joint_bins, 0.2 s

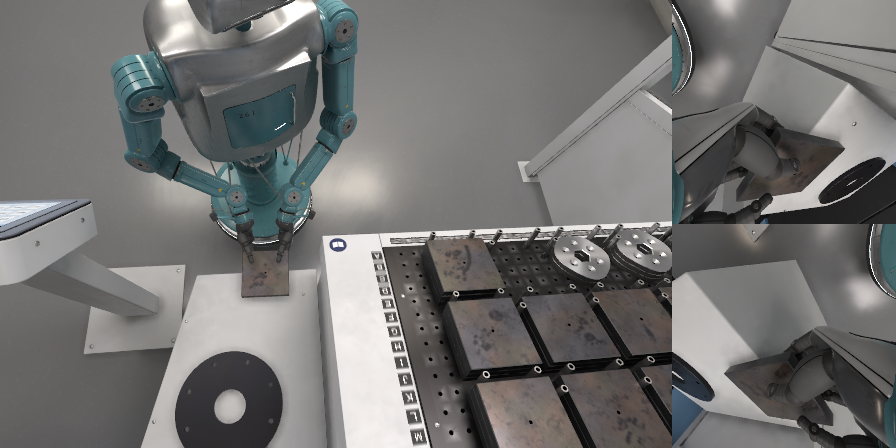R joints -3 19 -46 90 -58 -50 -89, 395 -185 12, 99 -15 1, 1 0 -100, 28, tips 15 26 124, 21 69 125, 4 69 125. L joints 26 5 -74 66 -34 -24 -117, 432 -104 11, 73 -68 1, -1 0 100, 28, tips 15 -27 124, 21 -69 126, 4 -71 125. Torso joints 242. Base. Camera 764 -214 1217, -28 26 -92, 49 87 10

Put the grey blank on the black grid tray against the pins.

132 127 129 125 132 130 126 78 128 127 129 128 128 127 128 128 128 131 123 128 120 129 130 128 83 128 128 128 128 128 128 128 128 128 128 128 128 128
